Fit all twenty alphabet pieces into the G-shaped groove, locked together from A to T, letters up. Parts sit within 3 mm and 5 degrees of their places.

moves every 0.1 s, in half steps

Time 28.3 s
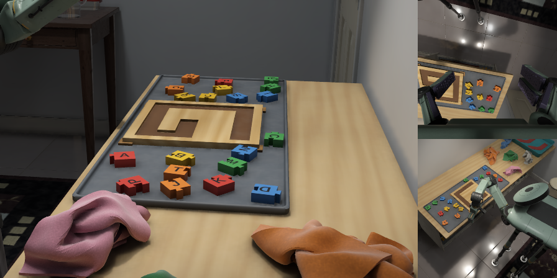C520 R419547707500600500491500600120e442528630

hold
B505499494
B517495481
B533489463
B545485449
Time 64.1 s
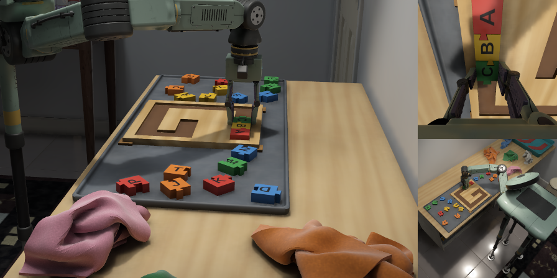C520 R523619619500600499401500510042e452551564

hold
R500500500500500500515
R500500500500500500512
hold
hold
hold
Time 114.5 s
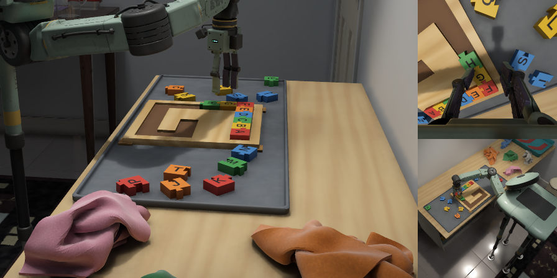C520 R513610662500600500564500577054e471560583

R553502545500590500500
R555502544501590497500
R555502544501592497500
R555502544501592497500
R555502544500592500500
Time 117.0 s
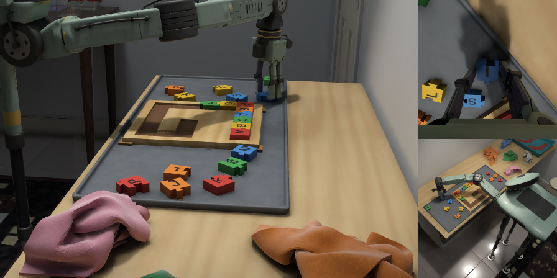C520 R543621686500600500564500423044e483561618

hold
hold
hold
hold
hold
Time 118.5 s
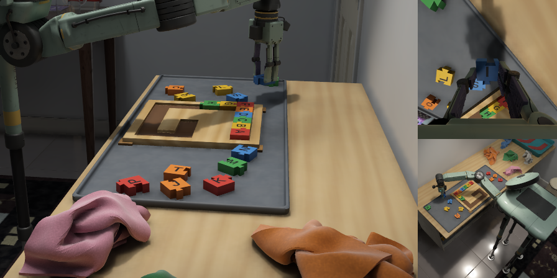C520 R541608684500600500564500423042e481555616

hold
R495502496500502500500
R485502491500506500500e496502479
R462500476500518500500e491500451
R439500462500530500500
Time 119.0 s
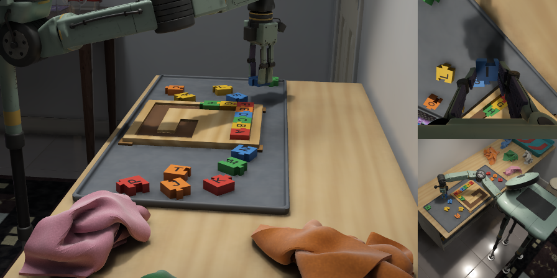C520 R535609681501600500557499418042e481555611

R415500449500540500500
R397500439501548502500
R391500433501552502500
R386504429499554503500
R389510434500552504500
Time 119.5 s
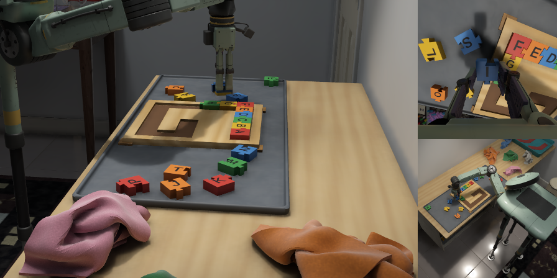C520 R508609664502600500516500401042e469549586

R398512440500548504500
R419514451499538503500
R441512465499528503500
R470512481499516503500
R489508493
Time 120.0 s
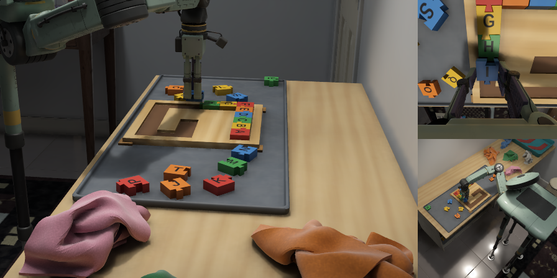C520 R493613655500600500490500400042e458545572

R498504497
hold
hold
hold
R503502501
R503504501
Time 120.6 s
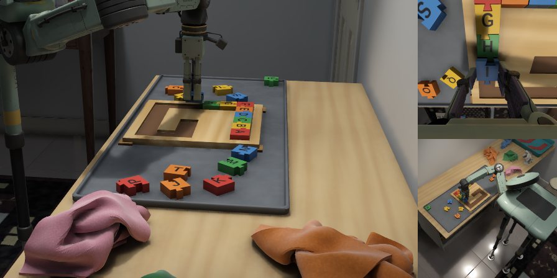C520 R493613655500600500490500400042e458545572

R502508499
R502510499
R502508499
hold
hold
hold
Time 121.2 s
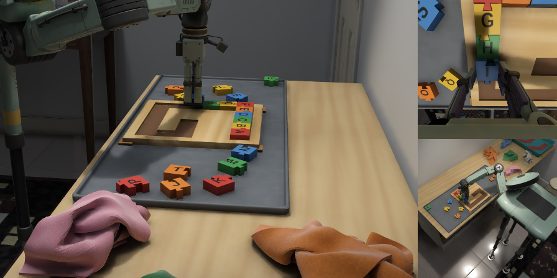C520 R493615655500600500490500400042e458546572

R500506500
R501512502
R501514502
R500512500
R498512501
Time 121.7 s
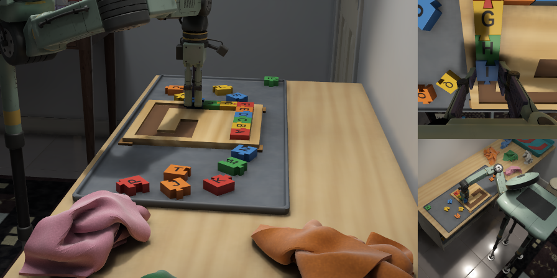C520 R493618655500600500490500400042e459547572

R499512503
R501508502
hold
R500502500
hold
R500502500500500500514
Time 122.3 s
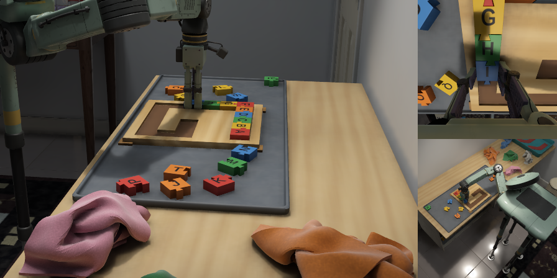C520 R493619655500600500490500400042e459548572

R500502500500500500511
hold
hold
R500498500
R500494500
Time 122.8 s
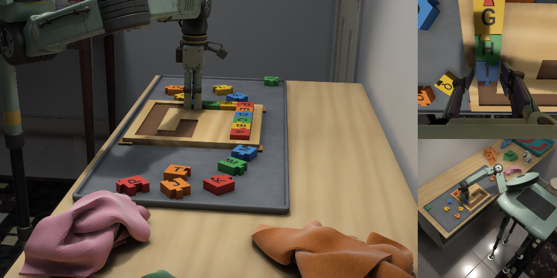C520 R493619655500600500490500400053e459548572

R501488497
R500480493500498500500
R500472481500492500500
R499468456500478500500
R498468428500464500500
